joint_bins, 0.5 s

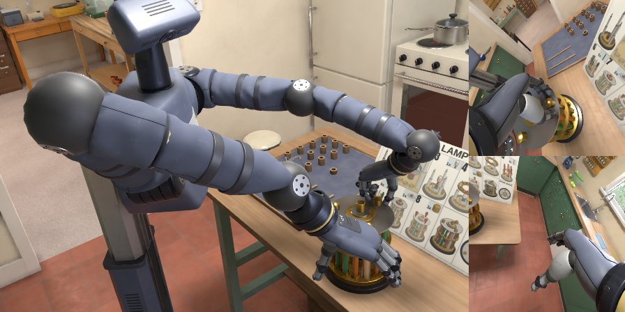R joints 7 136 -21 133 88 -22 48, 413 -372 339, 0 0 -100, 100 0 0, 96, tips 15 -12 123, 21 106 124, 4 106 125, -13 107 122, -28 104 102. L joints 88 -15 -111 29 -75 115 -3, 559 17 203, 0 1 -100, 70 -71 0, 29, tips 15 -24 124, 24 -69 125, 6 -69 125, -10 -40 66, -21 -39 60. Torso joints 776. Base. Camera 287 -917 892, -8 87 -49, 99 3 -11

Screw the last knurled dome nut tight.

128 128 128 128 128 128 128 255 128 128 128 128 128 128 128 128 128 128 128 128 128 128 128 128 128 128 129 128 128 128 57 128 125 128 128 131 128 128 131 128 128 128 128 128 128 128 128 128 128 128
